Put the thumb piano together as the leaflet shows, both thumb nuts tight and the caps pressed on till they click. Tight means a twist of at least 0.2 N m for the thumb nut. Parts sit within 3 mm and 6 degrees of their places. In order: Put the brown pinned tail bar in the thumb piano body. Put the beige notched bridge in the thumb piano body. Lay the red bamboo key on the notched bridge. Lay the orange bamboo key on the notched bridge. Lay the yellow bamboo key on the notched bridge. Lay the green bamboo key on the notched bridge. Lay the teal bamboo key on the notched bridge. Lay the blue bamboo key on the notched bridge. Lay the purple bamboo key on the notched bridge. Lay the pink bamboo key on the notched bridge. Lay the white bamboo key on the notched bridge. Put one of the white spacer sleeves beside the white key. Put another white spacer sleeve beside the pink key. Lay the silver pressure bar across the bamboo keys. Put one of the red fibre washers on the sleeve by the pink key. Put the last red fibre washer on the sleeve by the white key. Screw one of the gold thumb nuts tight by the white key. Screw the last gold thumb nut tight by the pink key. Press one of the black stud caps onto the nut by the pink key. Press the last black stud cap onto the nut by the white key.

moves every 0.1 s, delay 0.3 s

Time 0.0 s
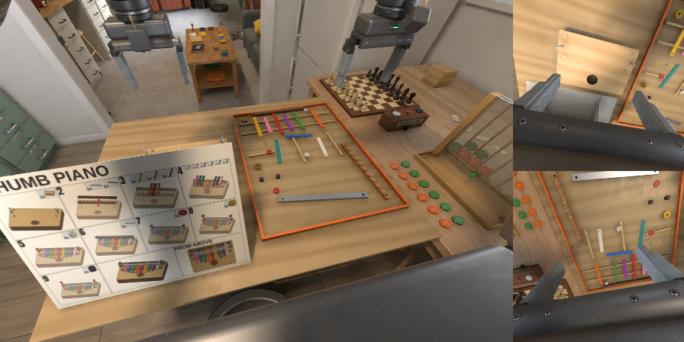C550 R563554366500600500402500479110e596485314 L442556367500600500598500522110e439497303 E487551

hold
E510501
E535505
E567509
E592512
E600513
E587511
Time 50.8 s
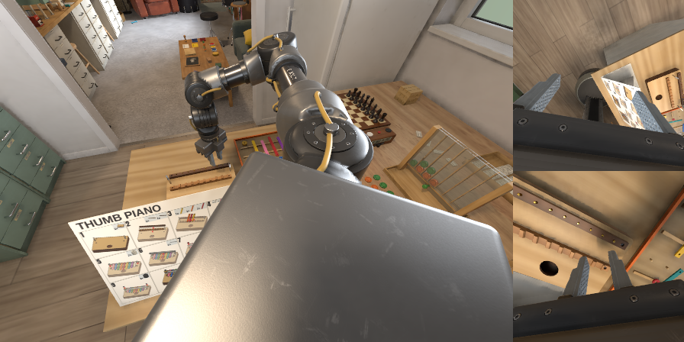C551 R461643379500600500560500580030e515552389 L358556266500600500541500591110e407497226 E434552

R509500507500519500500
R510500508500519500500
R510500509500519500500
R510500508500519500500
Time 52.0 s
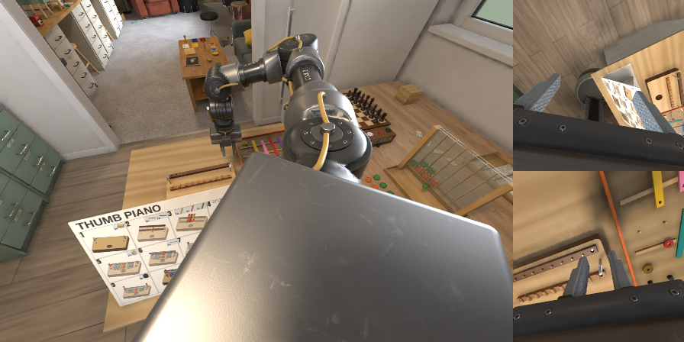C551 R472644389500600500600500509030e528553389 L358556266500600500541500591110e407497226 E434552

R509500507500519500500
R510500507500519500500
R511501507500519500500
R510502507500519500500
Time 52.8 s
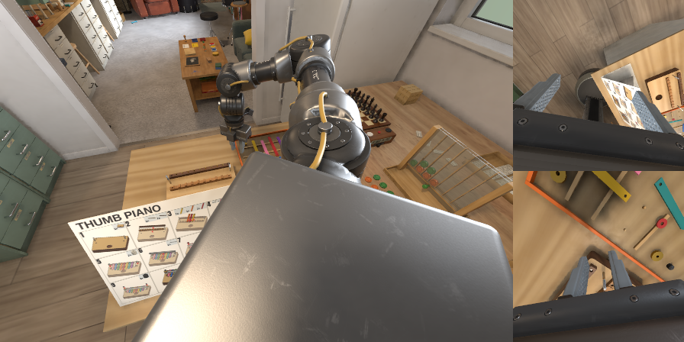C551 R481644395500600500589500455030e535553388 L358556266500600500541500591110e407497226 E434552

R510502507500518500500
R506501504500511500500
hold
hold
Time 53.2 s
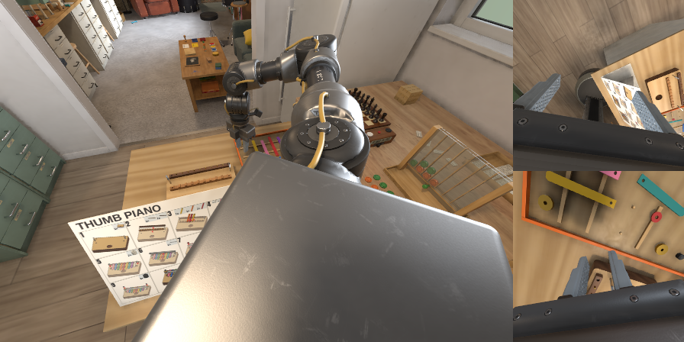C551 R485645398500600500574500433030e539553387 L358556266500600500541500591110e407497226 E434552

hold
hold
R505501503501508500500
R509503506501515500500
R512503507500519500500
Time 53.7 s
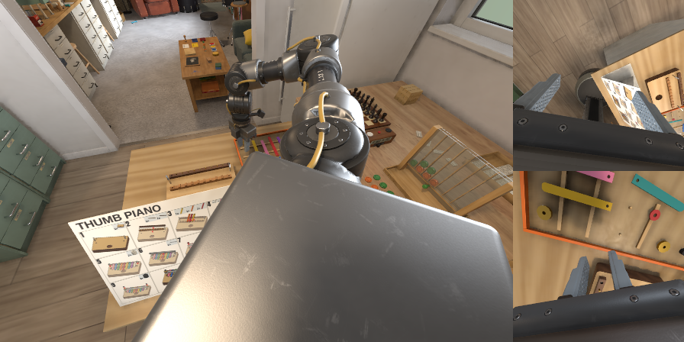C551 R486645399500600500570500428030e540553387 L358556266500600500541500591110e407497226 E434552

R512502506500519500500
R512502506500519500500
R512503506500519500500
R511503506500519500500
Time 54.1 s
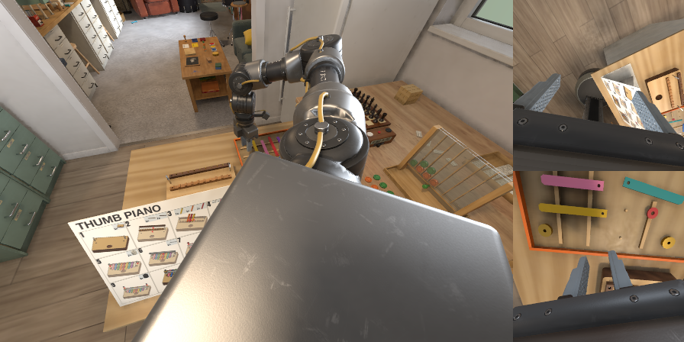C551 R489646401500600500556500417030e542553387 L358556266500600500541500591110e407497226 E434552

R510503506500519500500
R511503506500519500500
R512503506500519500500
R511502506500519500500
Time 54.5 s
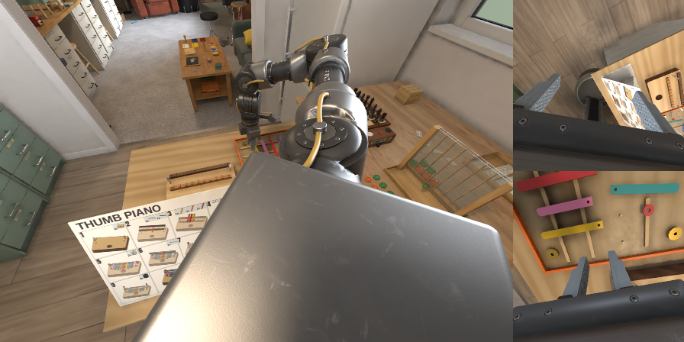C551 R494648404500600500528500404030e546553386 L358556266500600500541500591110e407497226 E434552

R510502506500519501500
R511502506500519500500
R511502506500519500500
R511502507500519500500
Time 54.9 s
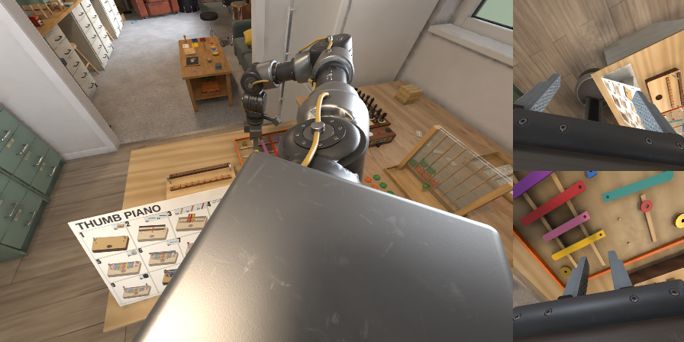C551 R499649406500600500500500400030e548552385 L358556266500600500541500591110e407497226 E434552

R511503506500519500500
R511503506500518500500
R512503507501519500500
R511503507501519500500
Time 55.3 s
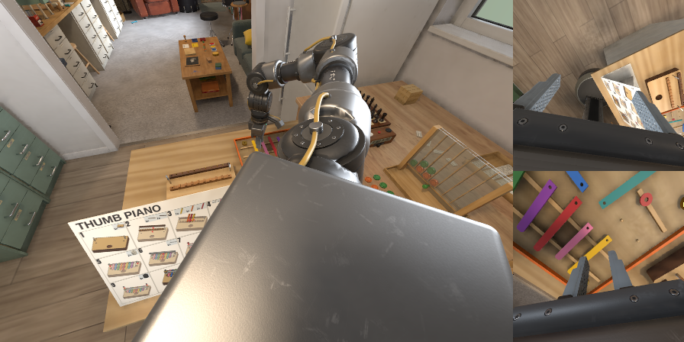C551 R504650409500600500473500404030e551552384 L358556266500600500541500591110e407497226 E434552

R511502507500519500503
R512502506500518500500
R512502506500519500500
R511503506500519500496
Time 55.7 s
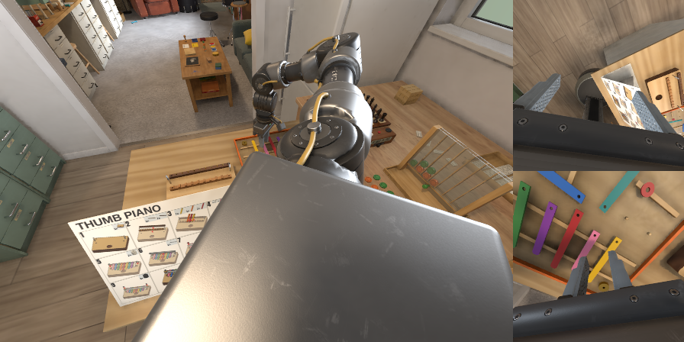C551 R508651412500600500447500415030e553551384 L358556266500600500541500591110e407497226 E434552

R511503506500519500500
R511504506500519500500
R511504506500518500500e505503498
R512504506500518500500
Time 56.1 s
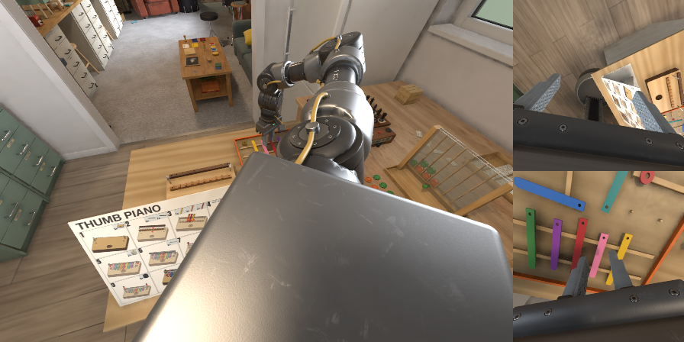C551 R513653415500600500426500433029e554551383 L358556266500600500541500591110e407497226 E434552

R512504505500519500500
R511505505500518501500
R509507504500515500500
R505510503500509500500
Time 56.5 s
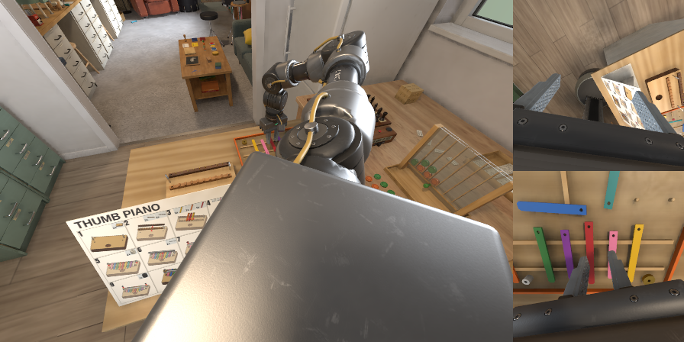C551 R518653417500600500411500455029e556550383 L358554266500600500541500591110e408496226 E434552

R502513502500504500500
R501510501
R500503501501500500500
hold
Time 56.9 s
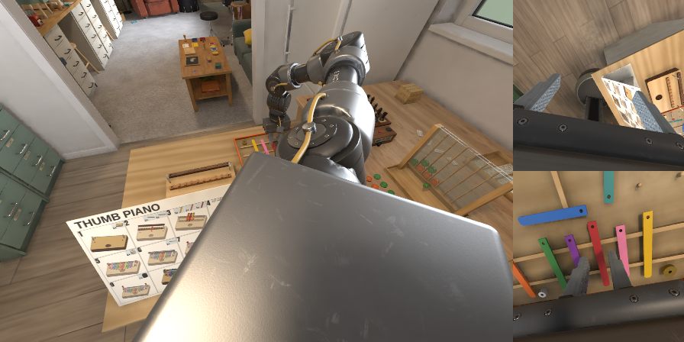C551 R521657419500600500404500472029e555551383 L358554266500600500541500591110e408496227 E434552

R500499499
R500500499500500500503
R500502500
R499505500500500500493
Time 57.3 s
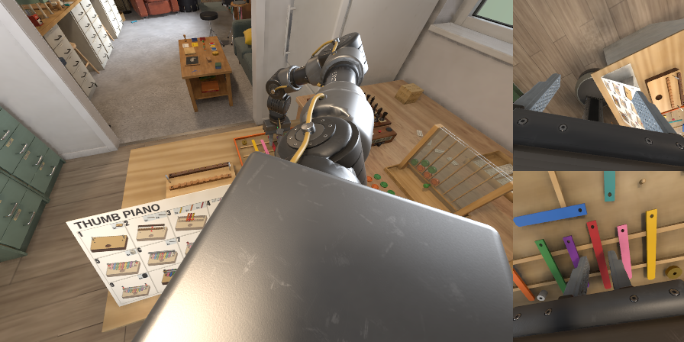C551 R521659419500600500404500473029e555552383 L358554266500600500541500591110e408496226 E434552

R499508499
R500510498500499500492
R500509499
R500508500500500500500
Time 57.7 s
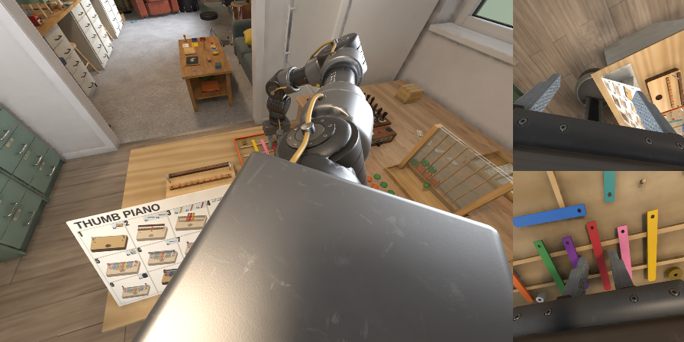C551 R521660419500600500404500473032e554552383 L358554266500600500541500591110e408496226 E434552

R500507500
R500505500
hold
hold
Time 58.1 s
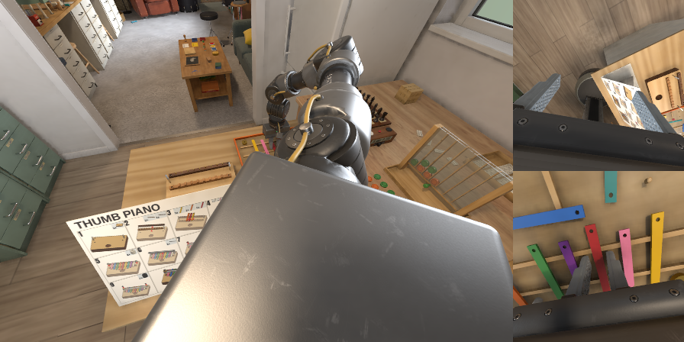C551 R521664419500600500404500472024e552554384 L358554266500600500541500591110e408496226 E434552

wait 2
R500500500500500500494
hold
R500501500
R500501500500500500505
hold
